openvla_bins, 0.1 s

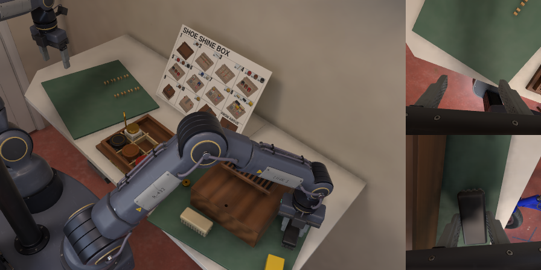R 254 265 996, -6 71 71, 93 29 -21, 39. L -502 -255 1209, -6 70 71, 89 35 -28, 80. Base. Camera 1825, 5 -70 -71

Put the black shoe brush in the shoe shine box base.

127 120 121 128 128 128 67 128 128 128 128 128 128 186 128 128 128
